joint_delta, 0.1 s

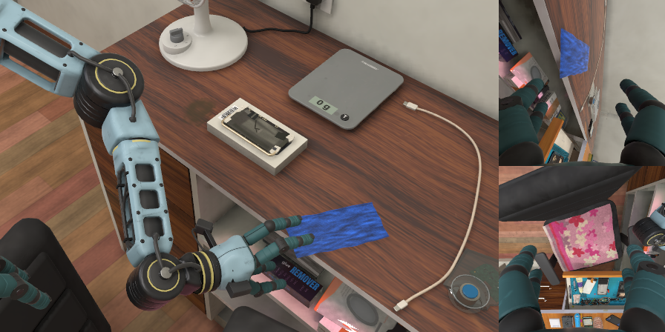R joints 105 -1 -80 50 -84 107 143, 533 12 306, 0 0 -100, 0 100 0, 112, tips 19 -66 131, 19 66 131, -19 66 131, -19 -66 131. L joints 57 32 -78 66 -1 -96 -70, 612 405 53, 35 87 -34, 13 32 94, 98, tips 19 57 131, 19 -57 131, -19 -57 131, -19 57 131. Torso joints 627. Camera 860 32 786, -43 49 -76, 75 67 1

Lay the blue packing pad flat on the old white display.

L494490498476497516508487t500490500i500509500m500509500r500491500
